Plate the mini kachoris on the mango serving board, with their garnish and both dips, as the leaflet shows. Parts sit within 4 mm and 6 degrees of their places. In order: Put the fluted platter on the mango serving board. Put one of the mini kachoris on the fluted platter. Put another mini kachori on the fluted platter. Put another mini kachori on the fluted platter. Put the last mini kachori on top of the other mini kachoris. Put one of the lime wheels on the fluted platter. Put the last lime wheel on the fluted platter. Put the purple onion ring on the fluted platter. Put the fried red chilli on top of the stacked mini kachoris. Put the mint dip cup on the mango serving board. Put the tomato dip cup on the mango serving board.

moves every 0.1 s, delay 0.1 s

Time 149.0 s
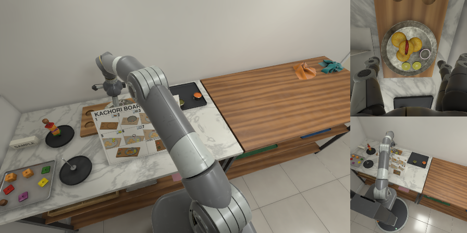C550 R410676425487599505473492596152t500410677i530623658m500590678r470624657e477579347

R508499502500501499500t500511500
R509499502501502499500t500510499i500502498m500490499
R509500501501503500500t500508499m500490499
R511501502502504499500t500507500m500489500
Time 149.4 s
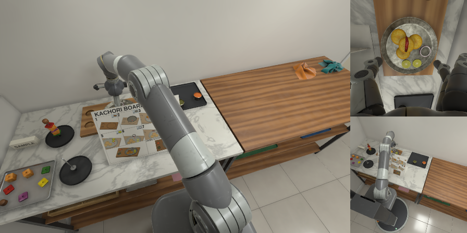C550 R413676426488599505474492596133t500421676i530622659m500577678r470624657e478577347

R513501503503506498500t500506500m500488500
R514502503503507498500t500507500m500488500
R514503502504508498500t500507500m500488500
R512505502504508498500t500508499m500488500
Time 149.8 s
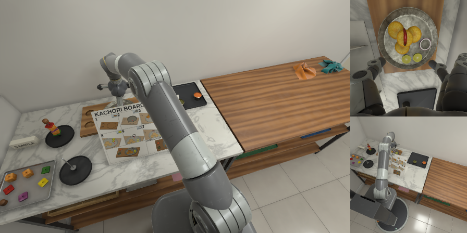C550 R418676427491599510483489598110t500428676i530622660m500562678r470625657e480573345

R509508501503507497500t500508499m500488500
R506511501503507497500t500509500m500488500
R505512501503507498500t500509500m500488500
R505512500503506498500t500510500m500488500
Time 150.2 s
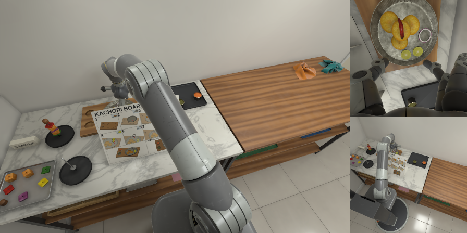C550 R423680428496599516494484598087t500437676i530622660m500548678r470625657e478572343

R503510500502504498500t500510500m500488500
R501509500501503498500t500510500m500488500
R501508500501502499500t500512500m500490500
R500506500t500512500m500495500
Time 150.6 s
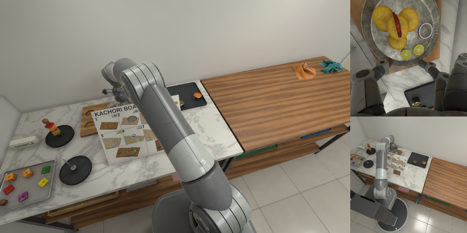C550 R424684428500598519501481598061t500448676i530622660m500533678r470625657e475573342

R500504500501501500500t500512500m500497500
R500503500t500512500
Rt500512500
R500501500t500503499i500502498m500494498r500499501
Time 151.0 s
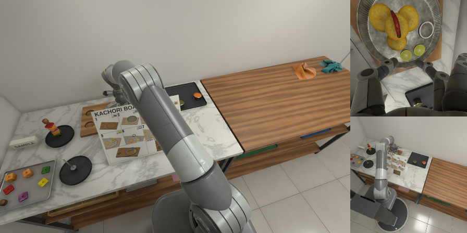C550 R424687428500598520502480598042t500462676i530622660m500527678r470625657e474574342

R500501500t500511496i500499500m500480493r500495504
Rt500502500i500503497m500498500r500501500
Rt500512498i500502498m500489497r500497503
Rt500500502i500503497m500511504r500502498
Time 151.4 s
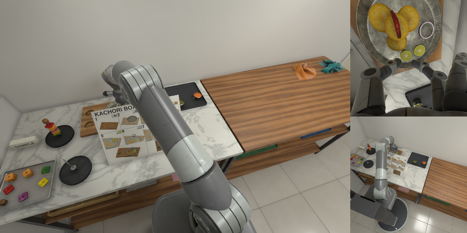C550 R424687428500598520502480598021t500471674i530619662m500515674r470622659e474574342

Ri500503497
R500501500i500503497
R500504500500503500500i500503497r500502499
R499508500500507500500
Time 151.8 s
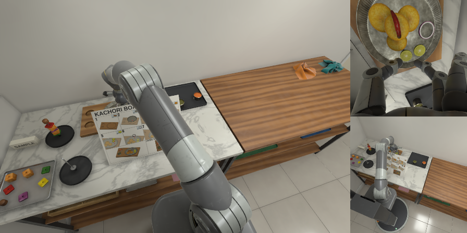C550 R424687428500598520502480598029t500472676i530617663m500525678r470624657e474574342

R499509500500509500500i500505496m500501500
R499509500500509500500
R499509500500507500500i500506495
R500509500500505500500i500505496
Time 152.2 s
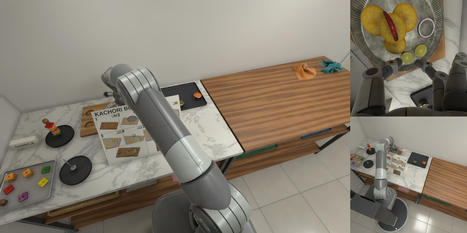C550 R424691428502598520514480597031t500472676i530619662m500526678r470625657e472578342

R500507500i500504496
R500505500
hold
hold
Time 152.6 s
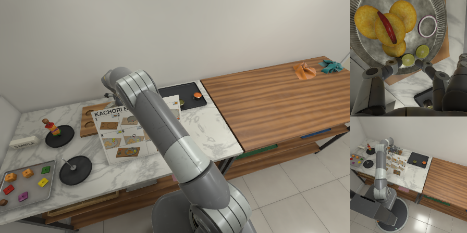C550 R424694428503598520518480596031t500472676i530623658m500526678r470625657e470580342

R501501501
R501501502
R502501502
R502501503t500499500
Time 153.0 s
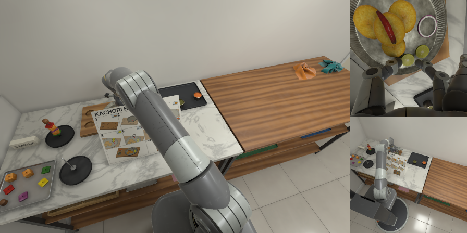C550 R424694429503598520518480596031t500472676i530624657m500526678r470625657e470580343

hold
R501501502
hold
hold
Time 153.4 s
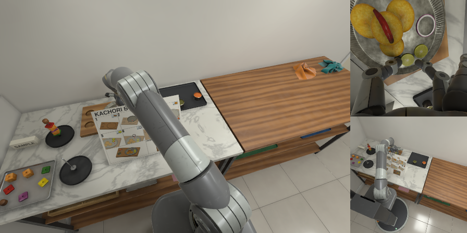C550 R424694429503598519518480596032t500471676i530624657m500526678r470625657e471581343

hold
R501491500
R503481501
R511475505500496499500
R523475510499491498500e520485506
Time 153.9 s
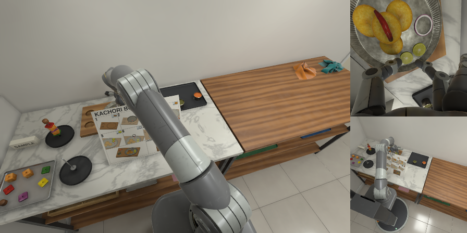C550 R425690430503598520518480596032t500471676i530624657m500526678r470625657e472578342

R538480518497484496500
R550486523496478495500
R554492525497473494500
R557495526498470493500
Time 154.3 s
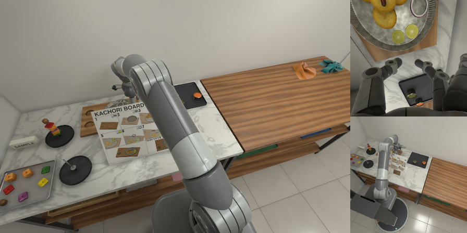C550 R440682437504598517494483598032t500471676i530624657m500526678r470625657e482573347

R558497525498468492500
R558497524499467491500
R559497520500467491500
R560497515501467492500
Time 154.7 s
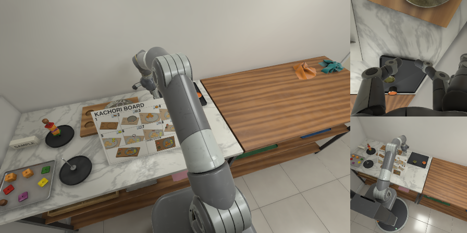C550 R466680448507598518446489584032t500471676i530624657m500526678r470625657e497571353

R562498508503467492500
R562498501504469493500
R558498492504472494500
R554499485504475495500
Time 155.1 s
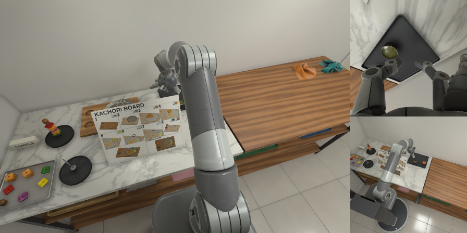C550 R493679452508596526411495546032t500471676i530624657m500526678r470625657e513563352

R547499484503480496500
R538498486502486497500
R526497490502492499500
R516495494501496499500
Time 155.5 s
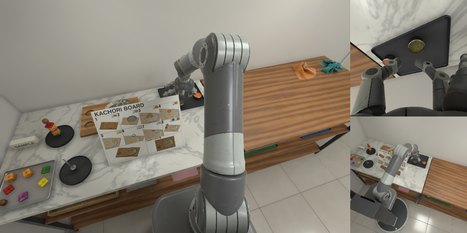C550 R514678446505594533401499516032t500471676i530624657m500526678r470625657e528554346

R507495497
R502497499
hold
hold
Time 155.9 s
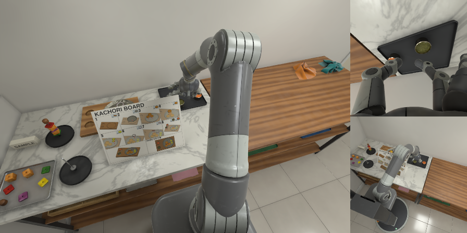C550 R518676444504594534401500512032t500471676i530624657m500526678r470625657e532552343

hold
hold
hold
R499500502 B499500500
R499500504 B497500500
